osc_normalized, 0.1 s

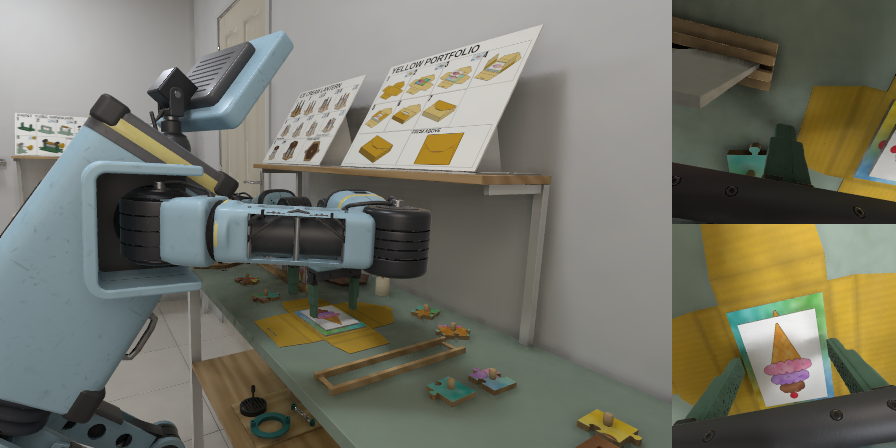R 446 -140 37, 0 0 -100, -100 -1 0, 90. L 441 55 24, 0 0 -100, 0 -100 0, 0. Base. Camera -9 -869 355, 52 84 -15, 85 -53 3

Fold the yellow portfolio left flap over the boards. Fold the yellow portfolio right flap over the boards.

[-0.002, -0.020, 0.006, 0.001, -0.003, 0.079, -0.38, 0.000, 0.000, 0.000, 0.000, 0.000, 0.000, 1.00, 0.000, 0.000, 0.000]
